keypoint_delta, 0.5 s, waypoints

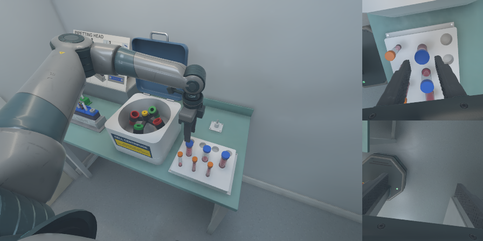R 535 207 104, 0 100 0, 94 0 -35, 128. L 34 511 423, -1 100 0, 39 0 92, 46. Base. Head 21 45. Camera 687, 0 71 70, 100 0 0

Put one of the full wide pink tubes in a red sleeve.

R498499500500501501500500501 L501560498500499500502499500 B500500500
